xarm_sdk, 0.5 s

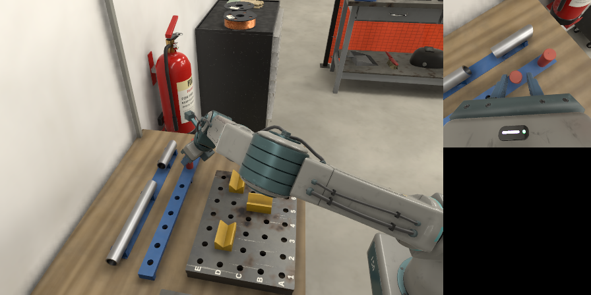R 705 -334 916, 50 -26 -83, -46 -89 0, 41. Base. Camera 407 406 1597, 19 -75 -63, -97 -23 -2
arm.set_servo_cartesian([705.3, -333.9, 916.4, -180.0, -34.2, -27.5])
arm.set_gripper_position(318)
base.move(0.0, 0.0, 0.0)

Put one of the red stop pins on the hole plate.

arm.set_servo_cartesian([708.8, -334.9, 912.3, -179.9, -34.4, -27.5])
